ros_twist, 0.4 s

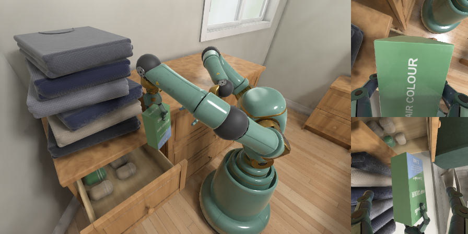R 391 101 386, 75 43 -50, -50 87 0, 83, tips 0 -50 96, 0 49 97. L 495 160 425, -5 -8 -100, -89 46 1, 45, tips 0 29 96, 0 -27 96. Camera 400 578 762, 6 -78 -63, -100 -9 3

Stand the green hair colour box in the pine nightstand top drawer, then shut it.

right_twist: {linear: {x: 0.000, y: 0.000, z: 0.000}, angular: {x: 0.00, y: 0.00, z: 0.00}}
right_gripper: {position: 0.083}
right_thumb: {thumb_x: 0.000, thumb_y: 0.000, thumb_z: 0.000}
right_index: {index_x: 0.000, index_y: 0.000, index_z: 0.000}
left_twist: {linear: {x: 0.022, y: 0.014, z: -0.053}, angular: {x: 0.03, y: -0.02, z: 0.68}}
left_gripper: {position: 0.030}
left_thumb: {thumb_x: 0.000, thumb_y: 0.000, thumb_z: 0.000}
left_index: {index_x: 0.000, index_y: 0.000, index_z: 0.000}
